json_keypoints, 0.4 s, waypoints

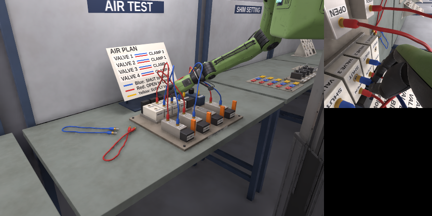R 397 -479 975, 55 -60 -59, 69 72 -10, 0, tips 20 39 124, 21 57 125, 6 33 91, -11 40 109. Base. Camera 387 609 1361, 5 -92 -39, -100 -6 0
{"arm": {"points": [331.0, -406.6, 1045.7, 389.6, -485.7, 976.4, 403.4, -471.3, 974.4], "thumb": [20.1, 39.0, 124.4], "index": [21.0, 57.2, 125.4], "middle": [5.6, 33.2, 91.1], "ring": [-10.7, 40.2, 109.2]}, "base": [0.0, 0.0, 0.000]}

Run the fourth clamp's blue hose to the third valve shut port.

{"arm": {"points": [329.9, -408.0, 1042.9, 387.8, -487.4, 973.4, 401.6, -473.1, 971.4], "thumb": [20.5, 46.1, 122.4], "index": [19.9, 41.3, 118.4], "middle": [5.6, 33.2, 91.3], "ring": [-10.8, 40.3, 109.1]}}
